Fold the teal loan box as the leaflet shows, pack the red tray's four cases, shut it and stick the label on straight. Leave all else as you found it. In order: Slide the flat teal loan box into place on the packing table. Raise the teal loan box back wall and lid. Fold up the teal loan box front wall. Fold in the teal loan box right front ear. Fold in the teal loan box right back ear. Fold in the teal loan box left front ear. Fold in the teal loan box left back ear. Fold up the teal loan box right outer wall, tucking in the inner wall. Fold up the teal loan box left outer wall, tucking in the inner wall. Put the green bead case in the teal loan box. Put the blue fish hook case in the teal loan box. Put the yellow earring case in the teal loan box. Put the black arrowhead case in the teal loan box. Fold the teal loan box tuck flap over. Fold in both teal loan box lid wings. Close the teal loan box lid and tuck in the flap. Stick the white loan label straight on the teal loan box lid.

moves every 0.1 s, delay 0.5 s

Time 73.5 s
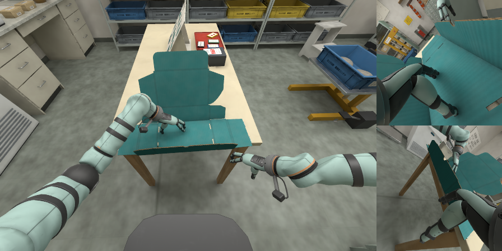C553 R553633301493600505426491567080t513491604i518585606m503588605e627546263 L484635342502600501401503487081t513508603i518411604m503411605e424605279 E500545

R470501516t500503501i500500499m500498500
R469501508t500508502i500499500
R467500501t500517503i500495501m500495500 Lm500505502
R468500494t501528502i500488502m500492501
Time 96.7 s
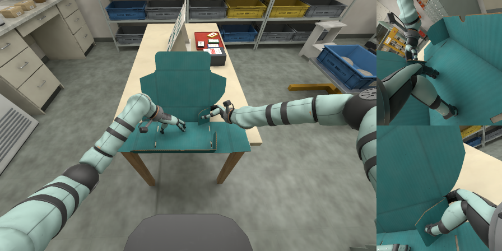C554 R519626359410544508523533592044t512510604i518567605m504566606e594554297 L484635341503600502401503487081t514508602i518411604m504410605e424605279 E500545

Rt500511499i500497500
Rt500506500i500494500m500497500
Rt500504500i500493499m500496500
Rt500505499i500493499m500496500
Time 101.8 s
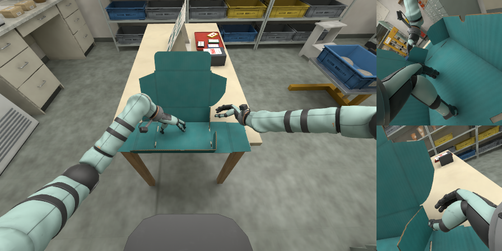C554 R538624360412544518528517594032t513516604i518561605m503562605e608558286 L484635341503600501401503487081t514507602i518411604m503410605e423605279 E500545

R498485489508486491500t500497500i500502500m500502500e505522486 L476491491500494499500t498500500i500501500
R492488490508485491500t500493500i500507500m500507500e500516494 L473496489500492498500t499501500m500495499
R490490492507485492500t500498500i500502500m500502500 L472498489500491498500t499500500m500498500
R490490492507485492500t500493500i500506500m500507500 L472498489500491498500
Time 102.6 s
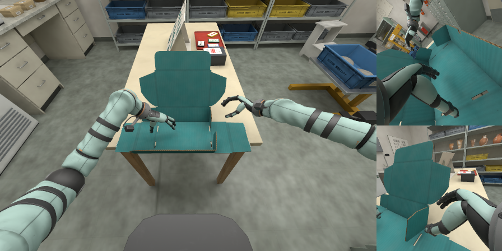C554 R541612352424565495487492599056t513505604i518573605m503573605e618568272 L471627337503600501403503478081t513510603i518412604m504412605e412604273 E500545

R490492491507486491500t500498500i500502500m500503500 L473498489500491498500i500501501e486503478
R489492491507486491500t500495500i500505500m500506500 L473499487500492499500e486501477
R488492492507486491500t500498500m500503500 L474499485500492499500e487501476
R485494492507486491500t500497500i500503500m500503500 L475500484500492500500t500499500
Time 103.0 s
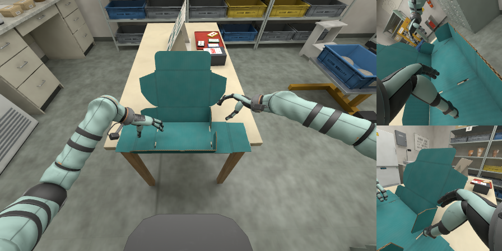C554 R537609348436576488463484592067t512499604i518579605m503579605e617568274 L459626332505600503407506465081t513509604i518412604m504412605e404606263 E500545

R483495492507486491500i500502500m500502500 L476501483500493500500
R481497492507485491500m500502500 L477500483500493500500
R478498492507485491500t500499500i500501500m500502500 L477500482500493500500
R476499493508486491500 L477500482500492500500e494500474
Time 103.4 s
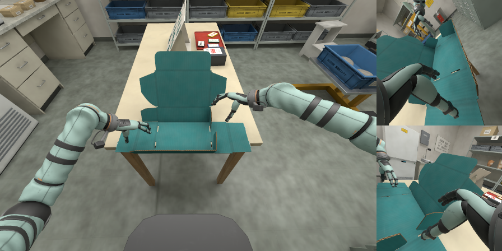C554 R533606344451586485442481579077t512494604i518584605m503584605e615566277 L447626327508600504412509453081t513509604i518413605m504412605e397607252 E500545

R476499493508486491500t500498499i500501499m500502500 L477501482500492500500e496501475
R476499493507486491500 L481501479500493500500e496500474
R475500493507486491500i500502499 L487502476499494501500e497499472
R475499493507486491500 L495502474499496501500e501500472
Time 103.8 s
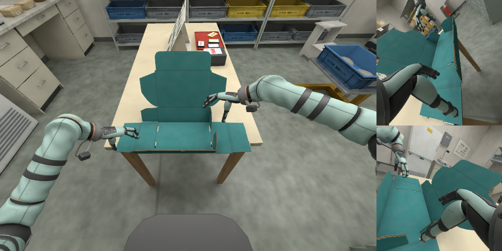C554 R525605341467593485423483562080t512492604i518587605m503587605e609565283 L436626320507600505418509443081t513508604i518413605m504412605e391607240 E500545

R477501493507486491500t501499500m500501500 L503503472500497500500e505503472
R478509492507486492500 L508504472500497500500e507504472
R480519493507487492500i500504499 L510504474500498500500e508503475
R488532496504493495500 L517505481500499500500e511505484
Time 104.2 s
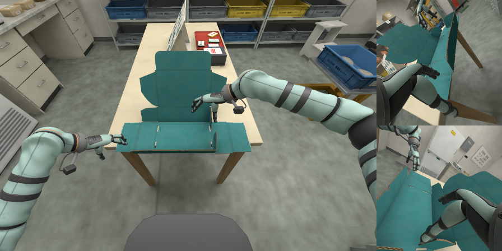C554 R514606339483598490410489542080t512490603i518585606m503588605e601563291 L427627311506600506425509434081t513508604i518413605m504412605e390607227 E500545

R496543498502498499500i500504499 L524507489e514509494
R501547499 L528507495e515511501
R502545499 L526506497e514511504
R501535499 L516503498
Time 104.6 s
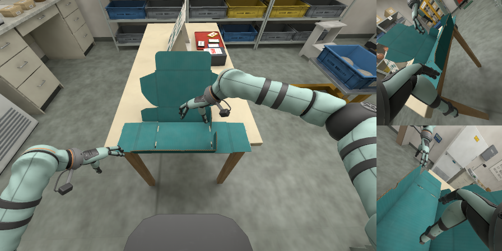C554 R504611337498600499402498520080t513490603i518585605m503589605e590564297 L430630299506600507428509431081t513508604i518413605m504412605e393608214 E500545

R500522499
R500510499 L501499499
hold
hold
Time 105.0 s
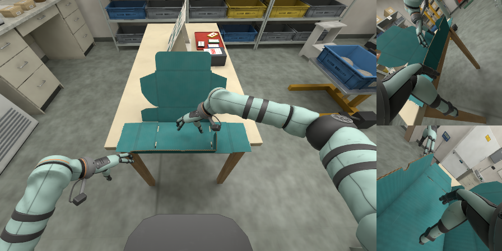C554 R503631337499600500402499519080t513489603i518589604m503589605e586575294 L440633296506600506429509431081t513508604i518413605m504412605e399612212 E500545

Rt501501501m501501502
Rt501502501m501501502
L500498500
Rm501502502 L499498500
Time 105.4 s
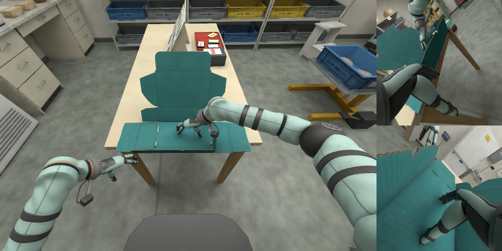C553 R503636338497600501402497519080t512488603i518589604m502589604e585579294 L442634297506600507428509431081t513508604i518413605m504412605e400613214 E500545

Rt500502501 L499498500
Rm501502502 L499498500
Rt500503501
hold
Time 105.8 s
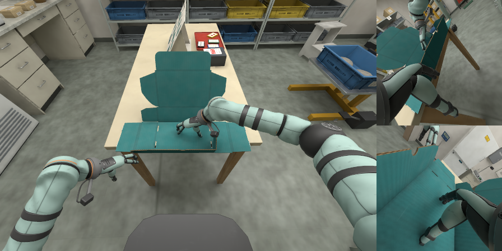C553 R503636338497600502402497519080t513488603i518589604m503589604e586579294 L442634297506600506428509431081t513508604i518413605m504412605e400613214 E500545

hold
L500498508
L500496517500499500500
L500496530
L502496540e501503542
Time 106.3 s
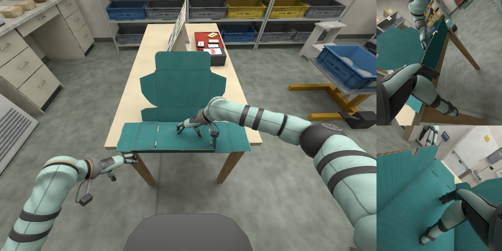C553 R503635338497600502402496519080t513489603i518589604m504589605e586579294 L441633297506600507428509431081t513508604i518413605m504412605e399613214 E500545

L509496539e507504542
Rm500502501 L517498533500500500500e512505537
L523500525e516506529
Rm500503501 L527501518t500498501i500502501m499501500e518507522
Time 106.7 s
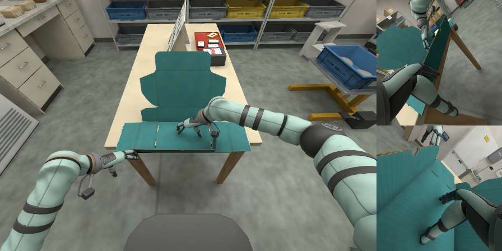C553 R503635338497600502402496519080t513489603i518589604m504589605e586579294 L442632304506600506429509430081t513508604i518413605m504413605e398613222 E500545

L531500511m500502499e519507517
L532500504t500494501i500501500m500502500e519507511
L531500497i500501499m500505500e518507505
L529501492t500495500i500500499m500505500e517507500
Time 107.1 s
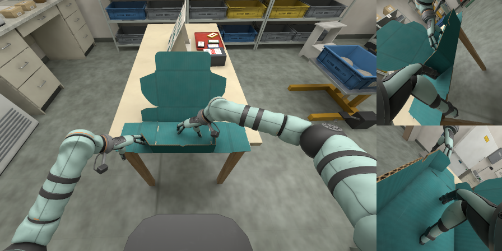C553 R503635338496600502402496519080t513489603i518589604m504589605e586579294 L449632319506600506429508430081t513508604i518413605m504414606e403616239 E500545

L523501488i500498499m500505500
L517501486i500497498
L509501491t500501500i501496498
Lt500493501m500502500
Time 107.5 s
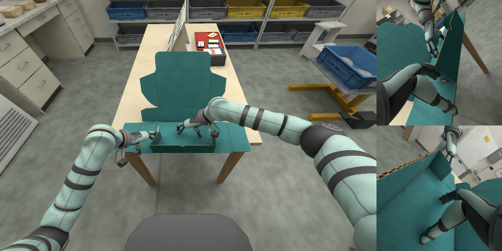C553 R503635338496600502402496519080t513489603i518589604m504589605e586579294 L462633321506600506429508430073t513503605i517420607m503416605e411619244 E500545

Lt501476500i500508501m500508500
Lt502461495i500519501m500513499
Lt502464492i500520500m500512498
Rt501503501 Lt501481494i500510499m500511498
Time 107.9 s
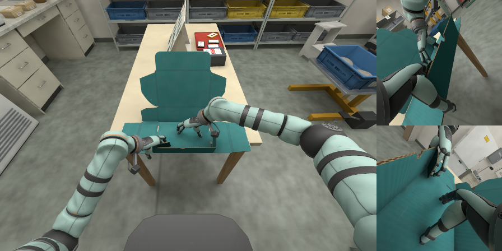C553 R503635338496600502402496519080t513489603i518589604m503590605e586579294 L470633316506600506429509430068t513501605i517421607m503421605e415621241 E500545

L499500501t500484494i500516492m500522498
Rm500503500 Lt499492498i500510494m500517499
Lt498497500i501506495m500510500
Lt497499500i501502498m500501501
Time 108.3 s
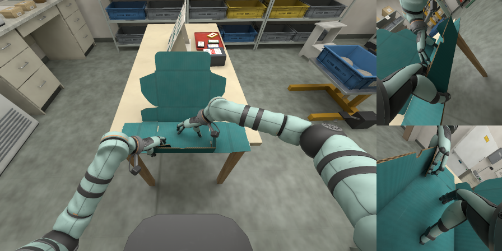C553 R503635338496600502402496519080t513489603i518589604m504590605e586579294 L470633316506600506429509430021t514469603i517440609m504433604e415621241 E500545

L500500500t496501500i501500499m500498501
Lt496502500i501499500m500498501
Lt496502501m500498501
Lt497502501i501499501
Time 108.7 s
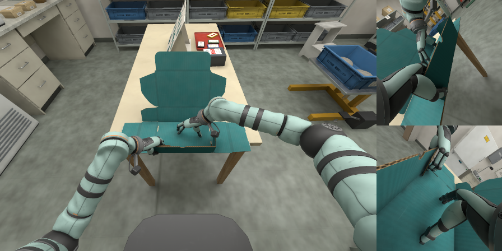C553 R503635338497600502402496519080t513489603i518589604m504590605e586579294 L470634316506600506429509430008t515468603i517444605m503452603e415621241 E500545

Rt500502501 Lt498502500i501498500
Rm500503501 Lm500499500
Lt499501500i500499500
hold
hold
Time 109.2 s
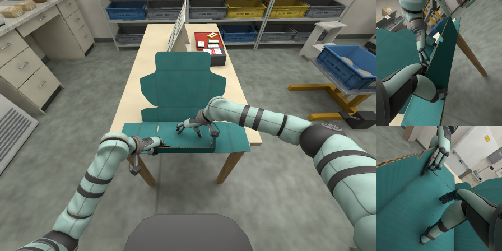C553 R503636338497600502402497519080t513489603i518589604m504590605e585579294 L470634316506600506429509430015t513472604i518441605m503449605e415621241 E500545

hold
hold
Lt500501500
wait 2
L480498511t500503501i500497501m500497501
L460496520t500502500i500501500
L450496512t498508500i500498500m500490500e474489498
Rm500502501 L450496500500499499500t499503500i500503500m500496500e475490486
R500509498m500502501 L459493505498495494500t500507500i500497500m500492500e480491493
L469490516496491489500t500502500i500499500m500498500e488492505
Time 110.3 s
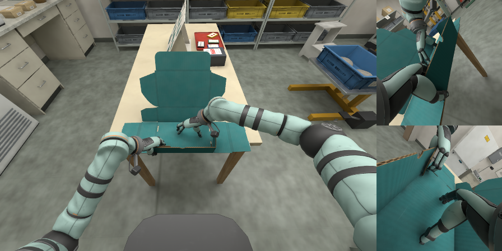C553 R503635338497600502402497519080t513490603i518589604m503591605e585579294 L467634318506600506429509430020t515475605i518439605m503448605e413620242 E500545

L474489522495490487500t500507500i500494500m500493500e493493511
Rt501502501 L474489523495489486500t500502500i500499500m500499500e494493512
Rm501501501 L475490523495489486500t500507500i500494500m500494500e496494513
L478491523495489486500t500502500i500499500m500499500e498495514
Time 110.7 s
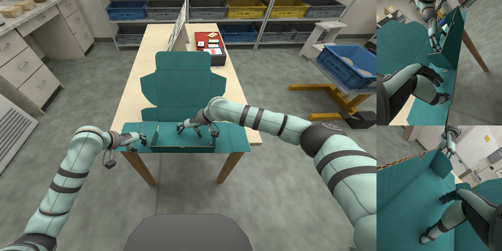C553 R503635338497600502402497519080t512490603i518589604m503590605e586579294 L447631321510599505432511428028t513481605i518440606m503440605e402615240 E500545

L484494525495489486500t500507500i500494500m500494500e502497516
L490497527495489487500t500502500i500499500m500499500e506499518
L494499527495489487500t500506500i500494500m500494500
L497500528495489486500t500502500i500498500m500498500
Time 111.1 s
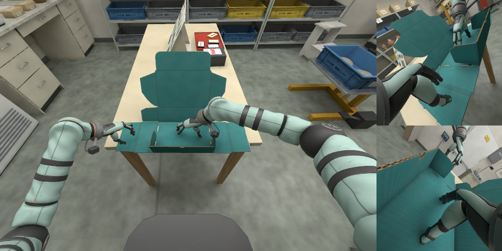C553 R503636338497600502402496519080t513490603i518589604m503590605e586579294 L436627331531595500447517417038t513486605i518435606m503435606e399612245 E500545

Rm501501501 L498500528495489486500t500507500i500493500m500493500
L497500528495488487500t500503500i500497500m500497500
L497500528495488487500t500507500i500493500m500493500
L498501527495489487500t500503500i500497500m500497500
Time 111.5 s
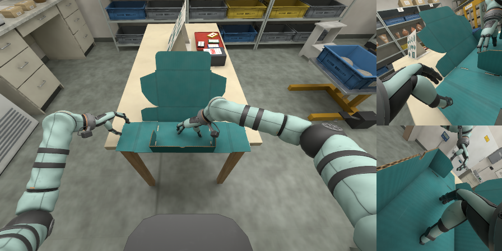C554 R503635338497600502402496519080t513489603i518589604m503590605e586579294 L431625343551586499466519408048t512491605i518431606m503431606e401610253 E500545

Rm502501501 L500503526495489487500t500504500i500497500m500497500
L503505526495488487500t500501500i500498500m500500499
Rt501503501 L507506526496488487500t500496500i500501500m500502499
L509507525496489487500t500499500i500500499m500501500
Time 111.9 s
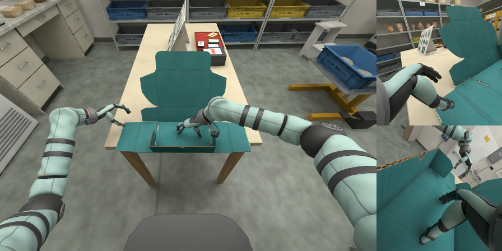C554 R503635337497600502402496519080t513489603i518589604m503590605e586579294 L431624355568573502486516402059t512496605i518425606m503425606e405609261 E500545

L510509525495489487500t500496500i500502500m500502500
L510509523495489488500t501483499i500510500m500506500
L506505514497493493500t500501500i500501500m500499500
Lm500498500
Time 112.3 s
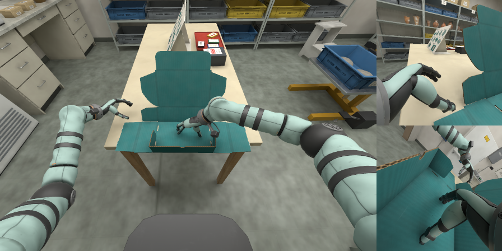C554 R503635337497600502402497519080t513489603i518589604m504590605e586579294 L432625367581558509505509401064t512499605i518422606m503423605e411607269 E500545

L501500500
Rm501500502 L501500500500500500500
hold
Rt500504501
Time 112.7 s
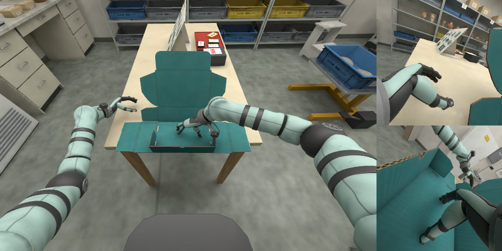C554 R503635337497600502402497519080t513489603i518589604m504590605e586579293 L436628376588544518519500402049t513489605i518428606m503427605e417606275 E500545

L502500499
Rm501500501 L515502498
L528503496500501500500
L528504495e516509494
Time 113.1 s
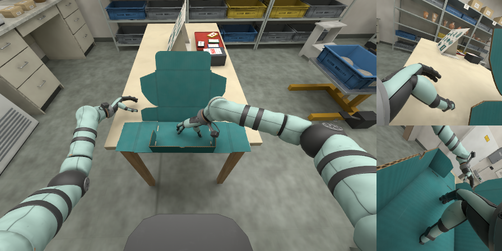C554 R503635337497600502402496519080t513490603i518589604m504590605e586579294 L436628377588544518520500402061t512498605i518424605m503424605e417606275 E500545

L522503493
L513495483
Rt500505501 L505489474499500500500t500502499i500498500m500498500
Rm501499501 L506488473494498498500
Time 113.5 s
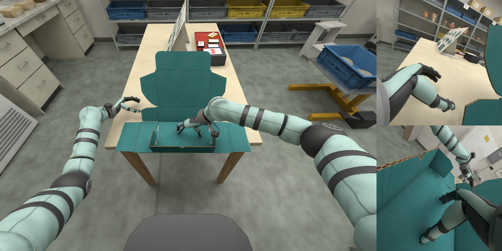C554 R503635337497600502402496519080t513489603i518589604m503590605e586579294 L443629376588544517519500402062t512498605i518424605m503424605e420608273 E500545

L511490477488495497500t501505499i500497500m500496500
Rt501506502 L518493483485495497500t501506500i500497500
L524496488485497496500i500499500m500499500
Rt501507502 L529499494487499497500i500499500
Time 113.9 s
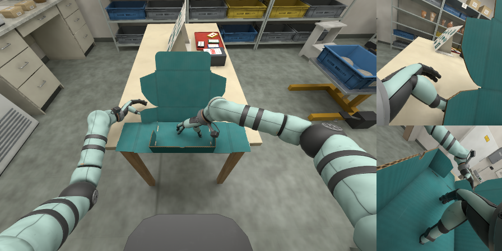C553 R503635337497600502402497519080t513489603i518589604m504590605e586579294 L449628368588545517520500402062t512498605i518423605m503423605e422614265 E500545

L531501499490501498500t501498500i500502500m500503500
L528501501494503499500t501494500i500505500m500505500
Rt501507501 L523501501498504500500t501489500i500507500m500507500e513499508
Rm501498502 L520501501500504500500t500488500i500511500m500511500
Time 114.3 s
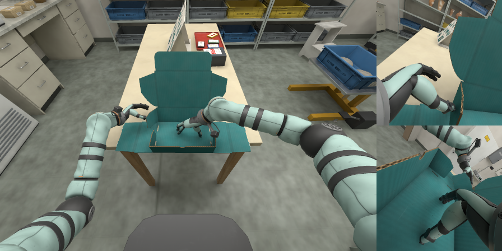C553 R503636338497600502402497519080t513489603i518589604m503590605e586579294 L457625360589544515526479406069t512502604i518420605m503420605e422617259 E500545

Rt501508502 L516502502501504500500t500488500i500512500m500512500
L510501501504504500500t500502500i500512500m500512500
Rt500507501 L504500498507504500500t500498500i500501500m500499500
Rt500506501m501497502 L503500497508505500500t501496500m500496500
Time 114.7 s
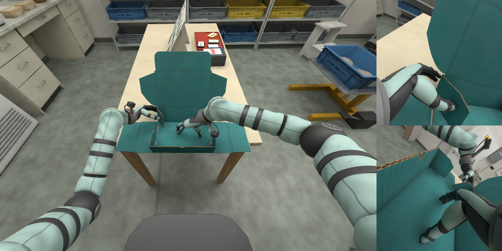C553 R503636338497600502402497519080t513490603i518589604m503591605e586579294 L469626359590544507522469407059t513497604i518425605m503425605e427616263 E500545

Rt500505500 L503500497509506501500t501489499i500500499m500500499
Rt500504500 L502500496512507501500t500492499i500504499
Rm501496501 L501499496516508501500i500506500
L501498496517508501500t499497500i500505500m500503500e496502496
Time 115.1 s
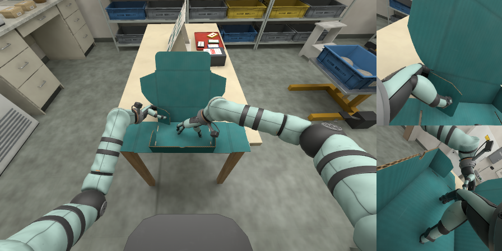C553 R503635338497600502402497519080t513490603i518589604m504591605e586579294 L474626359590544504516475405041t512490605i518437606m503437605e429617263 E500545

Rt500505501 L502498497517508501500t499496500i500504500e496501497
L502499497514507501500t500494499i500504499m500503500
Rm502497502 L502499498511505501500t500492499i500505499m500504500
L502499499506503502500t500492499i500506499m500504500
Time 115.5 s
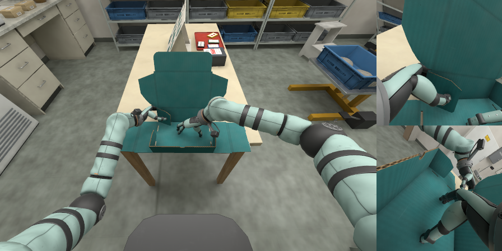C553 R503635338497600502402497519080t513490602i518589604m503590605e586579294 L474627357590544503507493400033t513482604i517438605m503437604e428618261 E500545

L501498500502502502500t500493499i500508499m500504500
Lt500493498i500509498m500504499
Lt500493498i500510498m500504499
Rm503497503 Lt500493498i500511497m500504499
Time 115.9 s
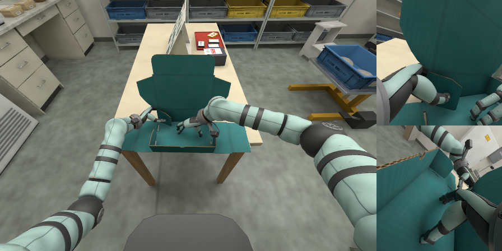C554 R503635337497600502402497519080t513489602i518589604m503590605e586578293 L475627356590543504498514401025t513478604i517441605m503440604e428618259 E500545

L502498499501501501500t500493498i500512497m500504499
Rm503496503 L502500499507504502500t500493498i500513496m500504499
Rt499505501 L501503499514508503500t500493498i499514496m500505499e500497506
Rm503496502 L501505499516509503500i499514496e498496508
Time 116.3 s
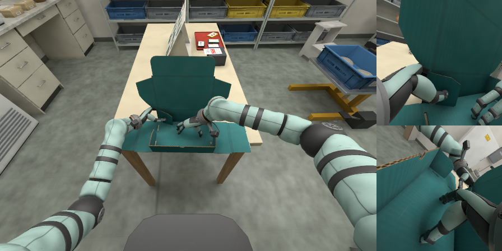C554 R503635337497600502402497519080t513489602i518589604m503590605e586578293 L474627356590543503497515401015t513472603i518443605m503445604e428618259 E500545

L501506498515508502500t500495499i499514496e500496508
L501505499509505502500t499492497i499515495m501503499
Lt498491497i499516494m501504499
Rm504496501 L501503499500501501500t497490496i499517494
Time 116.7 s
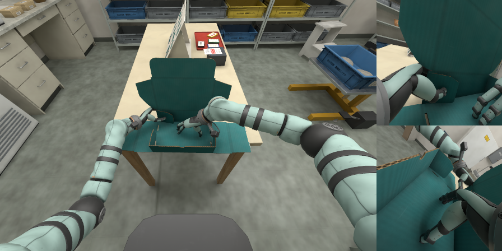C554 R503635337497600502402497519080t513490602i518589604m503590606e586579293 L474628356590543504492526404006t513466601i518447604m503449603e428618260 E500545

Lt497489496i500517493m500504499
Lt497488495i500519492m500505498
Lt497486494
Rm504495502 Li501520492m500506498
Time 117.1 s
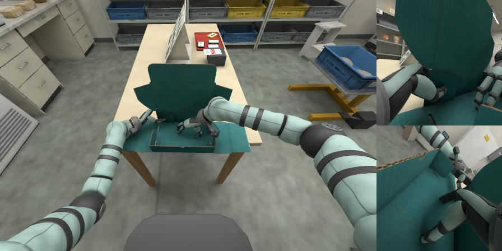C553 R503636338497600502402497520080t513490602i518589604m503590606e586579294 L474629356590543504485540409003t515465601i517448604m504452603e428617262 E500545

Lt497485493i503520491
hold
Lt497483492i502521490m500507496
Rt499505501 L502503499
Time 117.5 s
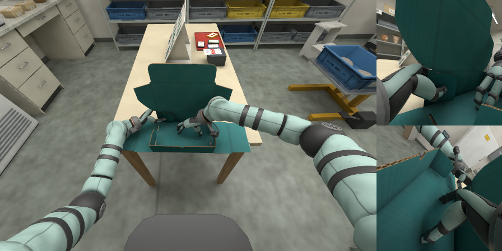C553 R503636338497600502402497520080t513490602i518589604m503590605e586579294 L474629356590543503484540410002t515465602i514449604m504452603e428617262 E500545

Lt495481491i499522490
hold
Rm504495502 Lt494479489i498523489m501507497
hold
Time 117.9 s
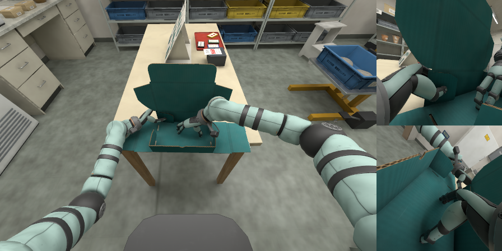C553 R503635338497600502402497520080t513490602i518589604m503590605e586579294 L474629356590543503484540410002t516465602i517449605m503453603e428617262 E500545

Lt495479488i499525487m501508496
Rt498505501
Lt495477487i499526486m501509495
hold
Rm504494502
hold
Lt494476487m499510494
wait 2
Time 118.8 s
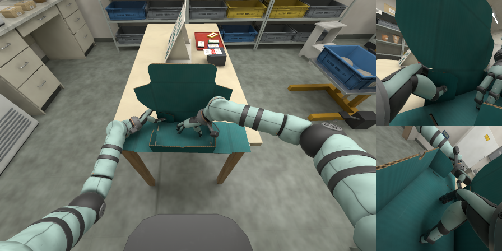C553 R503635338497600502402497520080t513490602i518589604m503590605e586579294 L474629356590543504485540409001t516465602i518449605m505453603e428617262 E500545

hold
Lt493477487i498527486
hold
hold
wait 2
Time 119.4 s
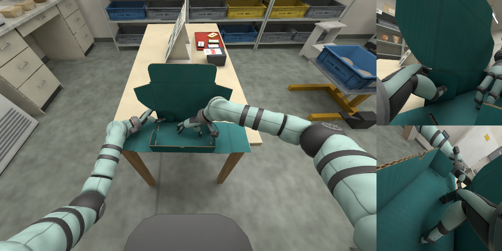C553 R503635338497600502402497520080t513490602i518589604m503590605e586579294 L474629356590543504485539409001t516465602i518449605m502454602e428617262 E500545

hold
hold
Rt498505501 Lt492477487m502510494
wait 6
Rt497505500
hold
Rt497506501
hold
hold
hold
hold
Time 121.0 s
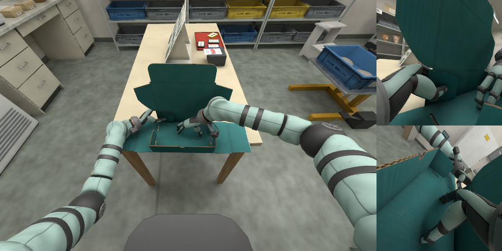C554 R503635338497600502402497520080t513490602i518589604m503590605e586579294 L474629356590543504485539409002t516465602i518450605m506453603e428617262 E500545

Rm504495503
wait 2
Rt498505501
hold
Rm504495502 Li497525486m498512492
R501495497m504495501
R501474498498499497500
R501455500499500498500t500499500m501498500
R502450499499501499500t501500501i500496501m497499499 Lt492475486i497524488
R516461496500502502500t502498501i500498501m498502499
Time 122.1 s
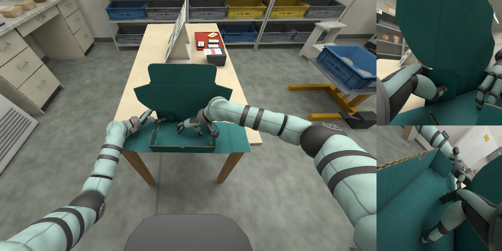C553 R503635338497600502402496520080t513490603i518589604m503590606e586579293 L474629356590543504485539409002t516465602i518450605m506453603e428617262 E500545

R535476492501504505500t501501501i500497501m497500499e538487484 L501502498
R548487489501505507500 Li497524486
R553493488501505507500t500503500m499501499 L502503498
R553496488501505507500t500503500i500497500m500501499
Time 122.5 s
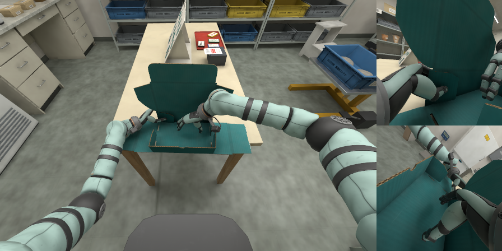C554 R504622337499600501402499520080t511493603i518589604m507585607e589569295 L475629355590543503484539409002t517466602i519450605m507453603e428617261 E500545

R553497487501505507500t501513502i500493502m500496500 Li497523488
R549502485503505510500t500503500i500498500m500497500
R543508481504506513500t500505500i500498500 L500504498
R535513478505507514500t500513501i499491501m500496501 Li497524487
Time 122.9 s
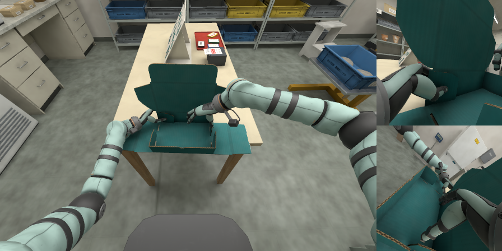C554 R519613333491600503404491526079t512494604i518586605m503585606e608565284 L475629356590543503484539409002t517466602i519450605m507453602e428617261 E500545

R526518477506507515500t500498499i500505498m500497500
R521520477507507516500t500495499i500507498m500497500
R519520477507507515500
R514519477507507515500i500505498m500499500
